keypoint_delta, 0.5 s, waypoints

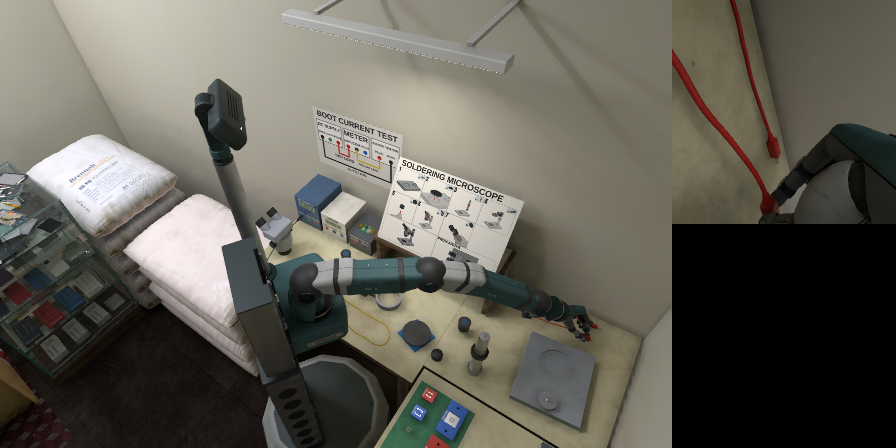R 664 1297 693, 45 72 -53, 76 -1 65, 2, tips 15 34 124, 16 57 126, 7 44 66. Base. Camera 2156, -7 72 69, 100 9 0

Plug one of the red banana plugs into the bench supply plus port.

R492481504502501502495501497t500504499i501494498m500500500 B500500500
